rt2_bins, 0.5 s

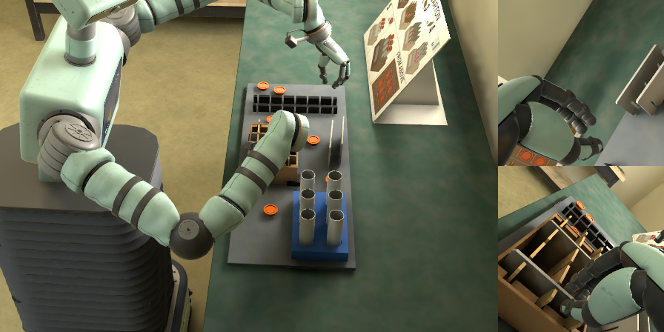R 522 -56 89, -3 10 -99, 4 99 10, 4, tips 13 30 104, 20 47 106, 5 48 105. L 634 143 154, -9 2 -100, -95 29 9, 13, tips 12 -26 105, 20 -51 105, 6 -52 106. Base. Camera 544 -1227 1146, -6 73 -68, 100 7 -2

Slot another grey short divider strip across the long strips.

0 144 86 173 121 126 84 217 128 127 128 128 132 128 128 131 128 153 71 100 134 144 170 213 128 128 128 128 128 128 128 128 128 128 128 128
